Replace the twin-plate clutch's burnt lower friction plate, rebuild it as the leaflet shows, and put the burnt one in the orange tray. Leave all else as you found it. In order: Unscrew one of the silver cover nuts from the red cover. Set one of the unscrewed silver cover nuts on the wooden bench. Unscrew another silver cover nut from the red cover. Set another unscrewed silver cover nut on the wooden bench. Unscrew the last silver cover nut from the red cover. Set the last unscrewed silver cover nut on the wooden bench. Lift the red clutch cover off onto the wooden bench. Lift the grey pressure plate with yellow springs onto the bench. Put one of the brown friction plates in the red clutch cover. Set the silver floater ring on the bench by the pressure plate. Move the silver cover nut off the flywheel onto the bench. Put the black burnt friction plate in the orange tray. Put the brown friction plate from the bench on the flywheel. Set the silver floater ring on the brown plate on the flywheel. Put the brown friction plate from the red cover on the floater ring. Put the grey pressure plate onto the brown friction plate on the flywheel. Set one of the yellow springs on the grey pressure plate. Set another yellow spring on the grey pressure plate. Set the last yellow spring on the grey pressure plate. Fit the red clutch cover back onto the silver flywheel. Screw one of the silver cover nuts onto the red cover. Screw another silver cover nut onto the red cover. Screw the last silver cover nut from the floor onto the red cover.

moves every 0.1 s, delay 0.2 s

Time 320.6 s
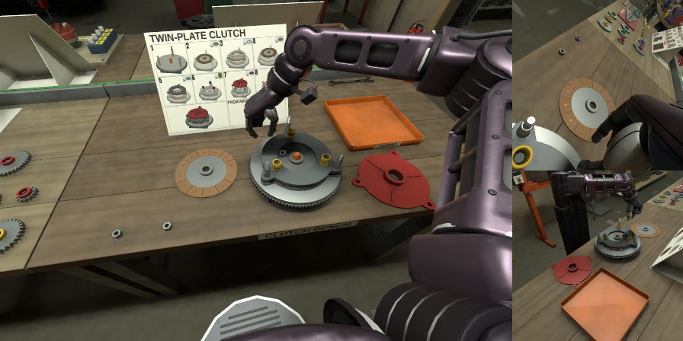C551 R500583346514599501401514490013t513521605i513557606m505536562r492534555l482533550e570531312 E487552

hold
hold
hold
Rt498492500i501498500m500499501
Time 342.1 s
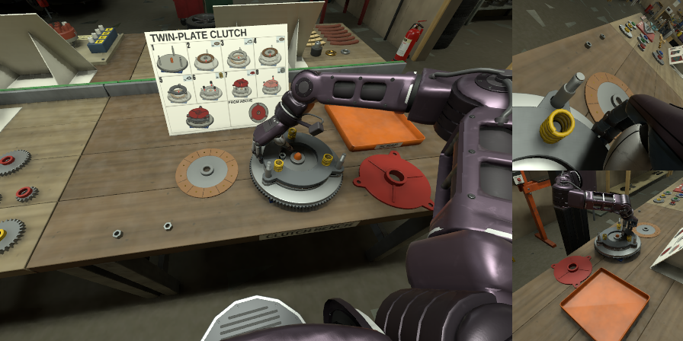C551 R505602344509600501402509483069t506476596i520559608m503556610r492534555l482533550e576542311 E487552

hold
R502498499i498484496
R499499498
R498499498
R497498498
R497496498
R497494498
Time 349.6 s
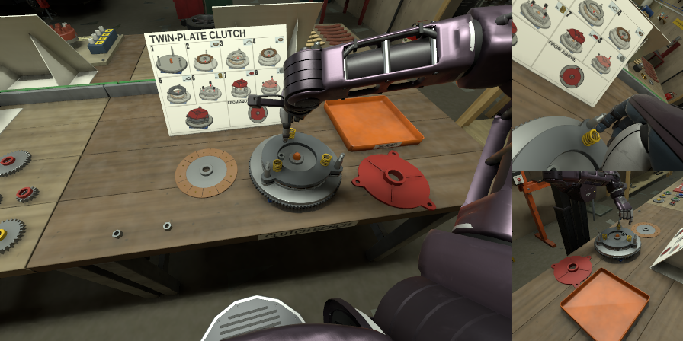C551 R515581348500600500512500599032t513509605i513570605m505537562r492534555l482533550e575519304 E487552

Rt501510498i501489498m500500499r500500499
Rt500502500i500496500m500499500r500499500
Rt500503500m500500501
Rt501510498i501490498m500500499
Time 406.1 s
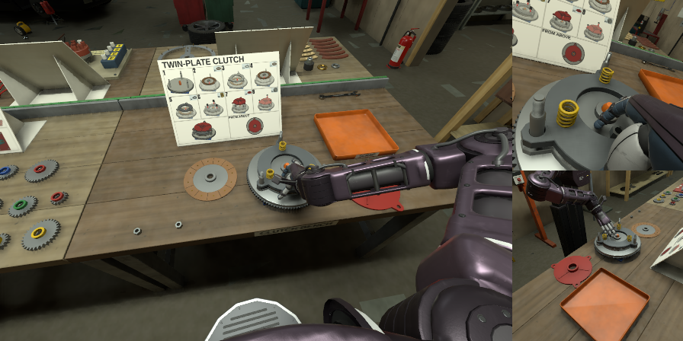C551 R517625337464592512528498596081t512497604i518575605m504629586r486617587l468603571e587559301 E487552

hold
R499501500
R499502500
R499503499
R499504499
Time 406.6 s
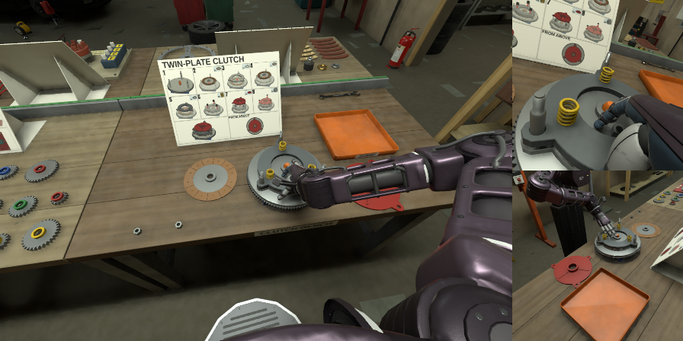C551 R517626337463592513528498596081t512497604i518575605m504629586r486617587l468603571e587559301 E487552

hold
hold
Ri500500501
hold
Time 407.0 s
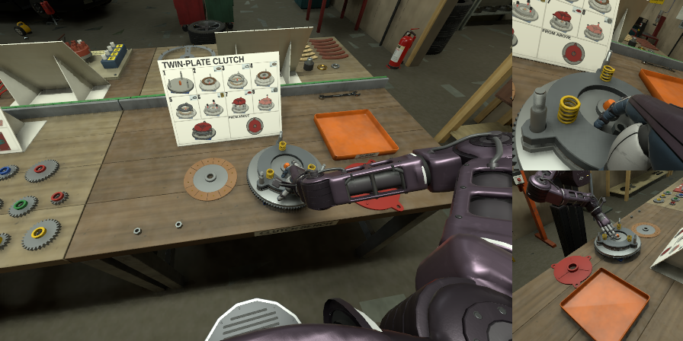C551 R517627338463592513528497596081t512497604i518575605m504629586r486617587l468603571e587560301 E487552

Ri499500501
Ri500487500
Ri500486500
hold
hold
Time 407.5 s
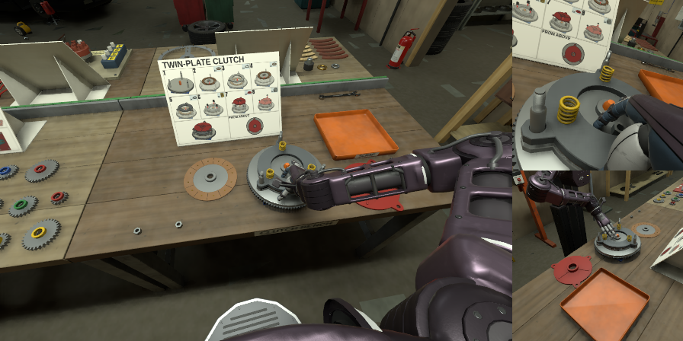C551 R517627338463592514528497596081t512497604i518573606m504629586r486617587l468603571e587560301 E487552

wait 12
R499502497
R498502495
R498502494
R498502493
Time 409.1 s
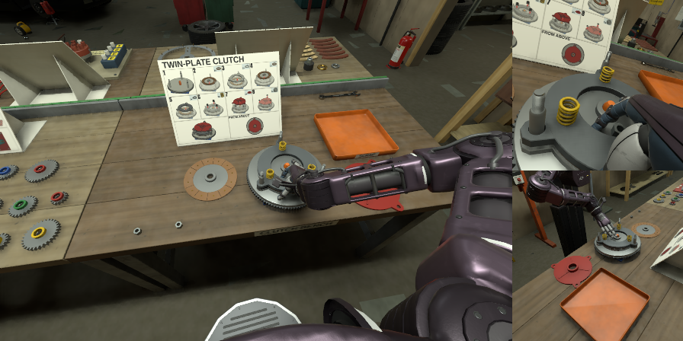C551 R517627338463592514528497596081t512497604i519568606m504629586r486617587l468603571e587560301 E487552

hold
hold
hold
hold
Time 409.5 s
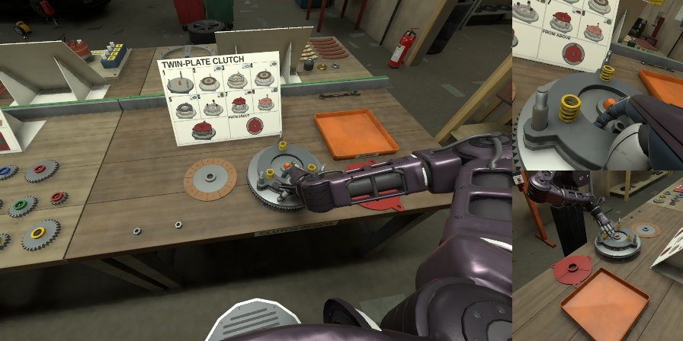C551 R516627336463592514528497596081t512497604i519571606m504629586r486617587l468603571e587560301 E487552

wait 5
Rt501486496
Rt501484496
hold
Rt500494498
hold
hold
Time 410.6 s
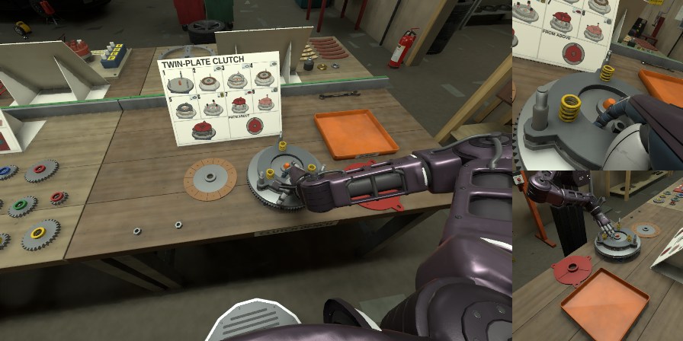C551 R516627336463592514528497596081t513482600i519571606m504629586r486617587l468603571e587560301 E487552

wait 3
R499501501
R500501505
R501501509
R502501510
R502501511
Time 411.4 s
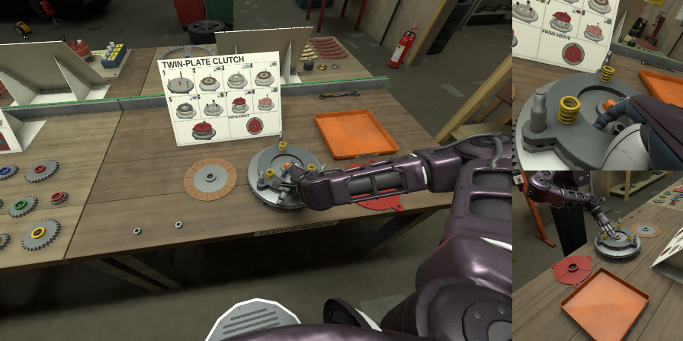C551 R517627338463592513528497596081t513481600i518566606m504629586r486617587l468603571e587559301 E487552

R503501511i499500500
R502501508i500497500
Ri500495499
Ri500494499
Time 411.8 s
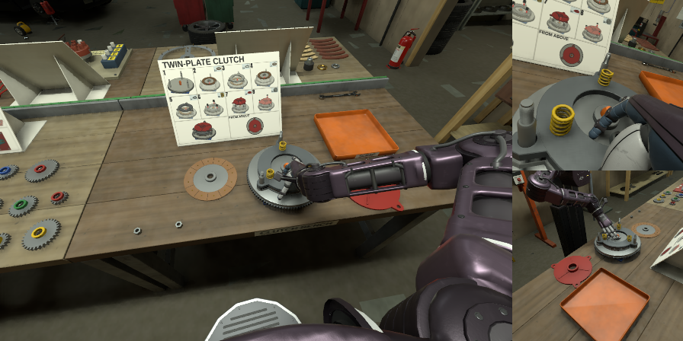C551 R518626342463592513528498596081t513481600i518559605m504629586r486617587l468603571e588559301 E487552

Ri499493498
Ri499493498
Ri500493498
Ri500494498
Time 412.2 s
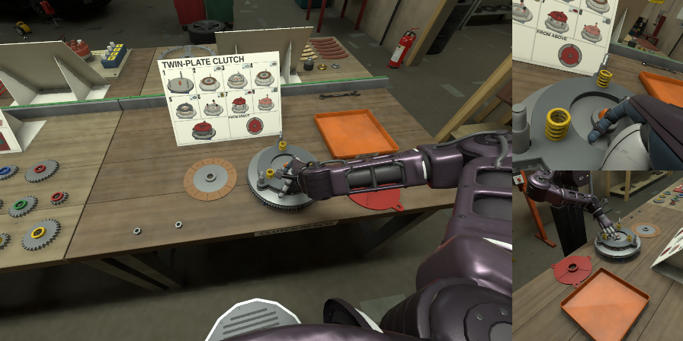C551 R518627343463592513528498596081t513481600i517551604m504629586r486617587l468603571e587559301 E487552

Ri500493500
Ri500493499
Ri500493499
Ri500493499
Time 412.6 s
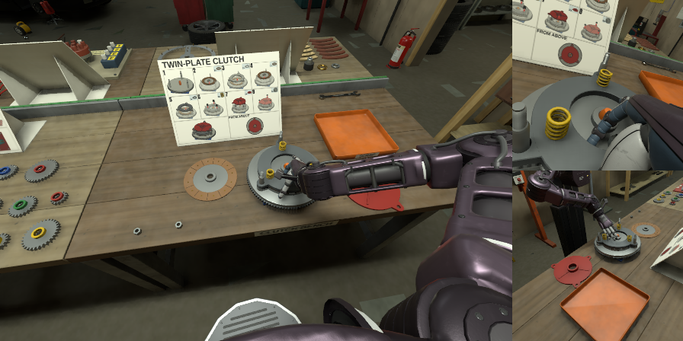C551 R518627343463592513528498596081t513481600i517545603m504629586r486617587l468603571e587559301 E487552

Ri499493499
hold
Ri499497500
Ri499500500
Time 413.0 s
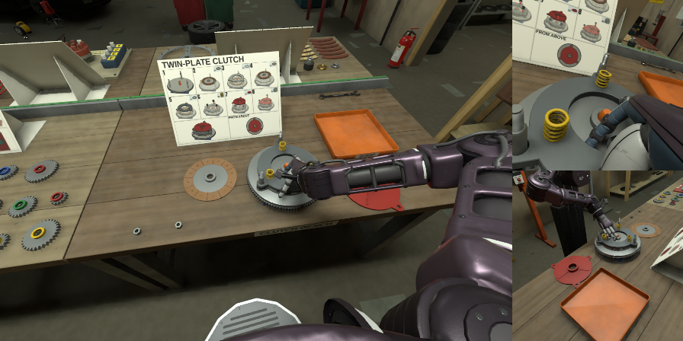C551 R518627343463592513528498596081t513481600i518543604m504629586r486617587l468603571e587559301 E487552

Ri499503501
Ri499505501
Ri500507501
Ri502507501
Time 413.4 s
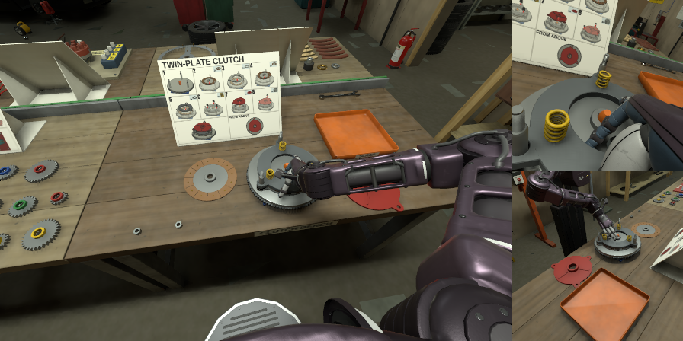C551 R518626343463592513528498596081t513481600i517544605m504629586r486617587l468603571e587559301 E487552

Ri504507500
Ri504504500
Ri503501501
Ri499493499
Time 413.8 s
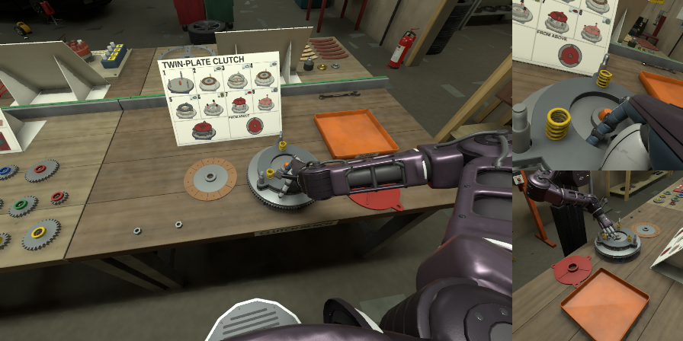C551 R518627343463592513528498596081t513481600i519550605m504629586r486617587l468603571e587559301 E487552

R498500497i497493499
R497501495
R497501494i497493499
R498502493i497493499e498498502
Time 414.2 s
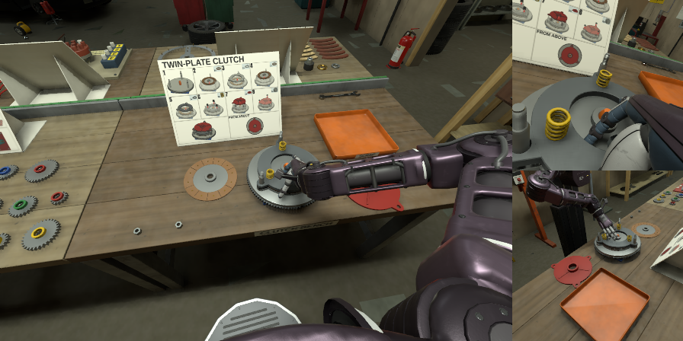C551 R518626342463592513528498596081t513481600i519547606m504629586r486617587l468603571e587559301 E487552

R498502492i498490497e499498501
R498502492i499491497
R498503493
hold
